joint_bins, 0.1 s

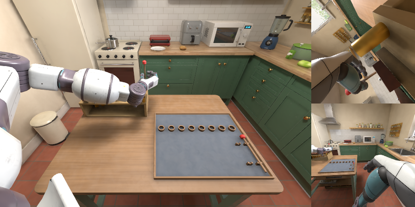R joints 14 58 64 111 116 -102 3, 401 -551 1152, -7 55 -83, 92 36 15, 119, tips 21 -13 152, 30 130 154, 6 130 155. L joints 125 81 -119 117 -23 -64 21, 742 591 1021, 49 87 5, -87 49 3, 17, tips 21 -39 154, 34 -76 155, 9 -77 155. Torso joints 407. Base. Head 40 38. Camera 212 56 1371, 60 51 -61, 65 -76 0

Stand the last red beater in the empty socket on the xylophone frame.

128 128 128 128 128 128 128 255 128 128 128 128 128 128 128 128 128 128 128 128 130 128 126 127 38 128 128 128 128 128 128 128 128 128 128 128 128 128 128 128
